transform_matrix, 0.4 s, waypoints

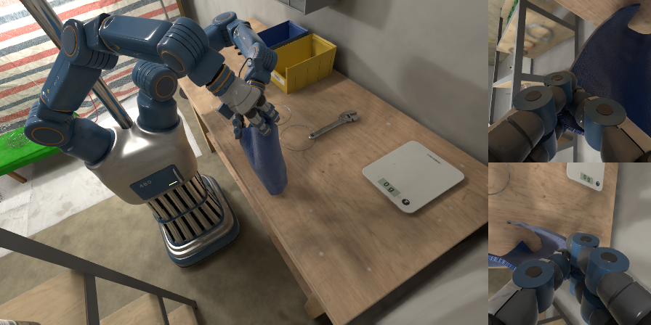R 483 345 275, 41 46 -78, 87 5 49, 0, tips 0 -6 117, 19 6 118, -17 8 119. L 370 332 147, 52 -63 -58, 74 67 -6, 0, tips 0 5 116, 19 -3 117, -17 -10 120. Camera 825 170 642, -58 18 -80, 47 87 -14
right matrix: -0.267 0.871 0.413 0.483 0.885 0.051 0.464 0.345 0.383 0.489 -0.784 0.275; gripper: 0.000; thumb: 0.000 -0.006 0.117; index: 0.019 0.006 0.118; middle: -0.017 0.008 0.119
left matrix: -0.424 0.744 0.517 0.370 0.397 0.665 -0.632 0.332 -0.814 -0.062 -0.578 0.147; gripper: 0.000; thumb: 0.000 0.005 0.116; index: 0.019 -0.003 0.117; middle: -0.017 -0.010 0.120

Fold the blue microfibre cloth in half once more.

right matrix: -0.055 0.909 0.413 0.487 0.883 -0.149 0.446 0.341 0.467 0.389 -0.794 0.272; thumb: 0.000 0.010 0.105; index: 0.015 -0.005 0.112; middle: -0.015 -0.006 0.111
left matrix: -0.434 0.738 0.516 0.363 0.468 0.675 -0.571 0.339 -0.770 -0.006 -0.638 0.158; thumb: 0.000 -0.006 0.108; index: 0.015 0.003 0.114; middle: -0.015 0.003 0.114
